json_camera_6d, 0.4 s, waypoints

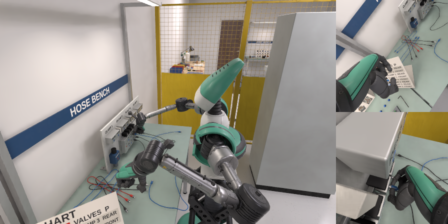R -276 184 1535, -50 84 24, 25 -12 96, 0, tips 15 36 106, 19 56 109, 7 45 63, -10 44 56, -22 42 51. L -115 265 662, 1 92 40, 81 23 -54, 10, tips 17 -29 107, 18 -65 108, 6 -44 74, -10 -40 66, -21 -39 60. Base. Camera 886, -1 -92 -40
{"right": {"position": [-0.276, 0.184, 1.535], "rotation": [-0.830, -0.536, 0.153, 0.255, -0.121, 0.959], "gripper": 0.000, "thumb": [0.015, 0.036, 0.106], "index": [0.019, 0.056, 0.109], "middle": [0.007, 0.045, 0.063], "ring": [-0.010, 0.044, 0.056], "little": [-0.022, 0.042, 0.051]}, "left": {"position": [-0.115, 0.265, 0.662], "rotation": [0.591, -0.328, 0.737, 0.806, 0.233, -0.543], "gripper": 0.010, "thumb": [0.017, -0.029, 0.107], "index": [0.018, -0.065, 0.108], "middle": [0.006, -0.044, 0.074], "ring": [-0.010, -0.040, 0.066], "little": [-0.021, -0.039, 0.060]}, "base": [0.000, 0.000, 0.000]}

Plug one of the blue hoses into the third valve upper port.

{"right": {"position": [-0.275, 0.183, 1.535], "rotation": [-0.828, -0.537, 0.162, 0.262, -0.115, 0.958], "gripper": 0.000, "thumb": [0.016, 0.034, 0.106], "index": [0.018, 0.057, 0.109], "middle": [0.007, 0.045, 0.062], "ring": [-0.010, 0.044, 0.056], "little": [-0.022, 0.042, 0.050]}, "left": {"position": [-0.114, 0.265, 0.661], "rotation": [0.591, -0.323, 0.739, 0.806, 0.230, -0.545], "gripper": 0.010, "thumb": [0.017, -0.029, 0.106], "index": [0.017, -0.065, 0.108], "middle": [0.006, -0.044, 0.075], "ring": [-0.010, -0.040, 0.066], "little": [-0.021, -0.040, 0.059]}, "base": [0.000, 0.000, -0.001]}
